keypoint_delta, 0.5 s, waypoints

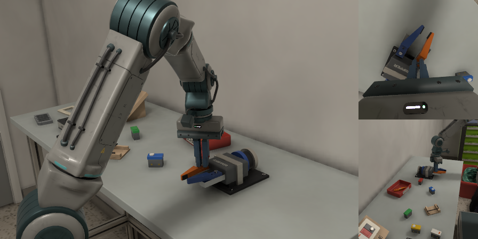R 28 477 1040, 1 100 1, -96 0 28, 6. Camera 550, -2 33 95, 100 7 0

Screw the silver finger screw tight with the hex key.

R500501502477500488524500514
